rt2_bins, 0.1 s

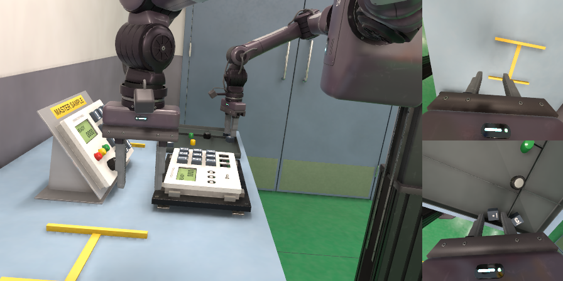R 384 -428 43, -1 0 -100, 59 -81 0, 38. L 445 382 151, 0 0 -100, 97 26 0, 46. Base. Camera 263 893 378, 14 -95 -27, -98 -17 9

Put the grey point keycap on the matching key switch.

0 128 128 124 129 127 129 165 128 128 128 128 128 128 148 128 128 128
